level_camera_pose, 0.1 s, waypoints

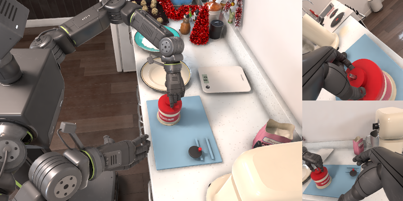R -61 500 296, 6 65 76, 100 -4 -4, 81, tips 13 -10 103, 18 89 104, 3 90 105, -11 90 102, -24 88 86. L 75 671 565, 0 100 0, -15 0 99, 25, tips 13 -13 104, 13 -65 105, 6 -36 62, -8 -34 56, -18 -33 50. Base. Camera 784, 0 77 64, 100 0 0
R485625324506565576600496496081t500500500i500500500m500500500r500500500l500500500 L519668391500600500485500599025t500500500i500500500m500500500r500500500l500500500 B500500500

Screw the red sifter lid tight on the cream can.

L519668391499600500486500599020t500496500i500504500r500500499
